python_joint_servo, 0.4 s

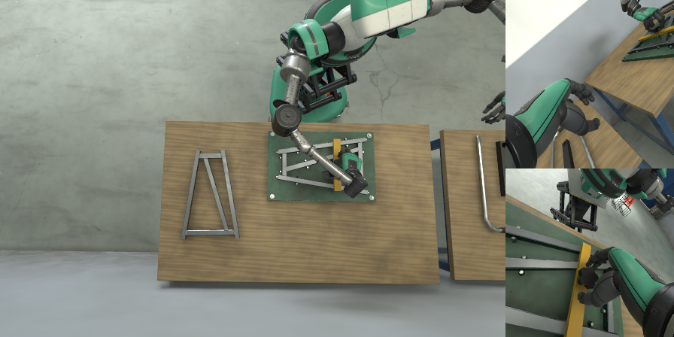R joints 114 43 -98 70 131 -105 -109, 529 -227 80, 0 -1 -100, -77 63 0, 57, tips 15 10 124, 24 83 126, 6 83 125, -10 40 66, -21 39 60. L joints 116 80 -93 86 139 -57 -56, 584 357 169, 27 -32 -91, -58 70 -42, 36, tips 15 -21 124, 23 -72 126, 6 -73 126, -10 -41 66, -21 -40 59. Torso joints 150. Base. Camera 527 -625 1200, -11 5 -99, 40 92 0
right.servo_j([1.982, 0.754, -1.707, 1.222, 2.287, -1.835, -1.910])
right.gripper.move(0.057)
right.move_thumb(0.015, 0.010, 0.124)
right.move_index(0.024, 0.083, 0.126)
right.move_middle(0.006, 0.083, 0.125)
right.move_ring(-0.010, 0.040, 0.066)
right.move_little(-0.021, 0.039, 0.060)
left.servo_j([2.028, 1.404, -1.616, 1.499, 2.430, -0.998, -0.982])
left.gripper.move(0.036)
left.move_thumb(0.015, -0.021, 0.124)
left.move_index(0.023, -0.072, 0.126)
left.move_middle(0.006, -0.073, 0.126)
left.move_ring(-0.010, -0.041, 0.066)
left.move_little(-0.021, -0.040, 0.059)
torso.move(0.150)
base.move(0.000, 0.000, 0.000)

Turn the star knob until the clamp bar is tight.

right.servo_j([1.981, 0.753, -1.707, 1.219, 2.287, -1.836, -1.911])
right.gripper.move(0.026)
right.move_thumb(0.016, 0.022, 0.123)
right.move_index(0.023, 0.074, 0.125)
right.move_middle(0.006, 0.075, 0.125)
right.move_little(-0.021, 0.039, 0.059)
left.servo_j([2.028, 1.403, -1.616, 1.498, 2.430, -0.998, -0.982])
left.move_little(-0.021, -0.039, 0.058)
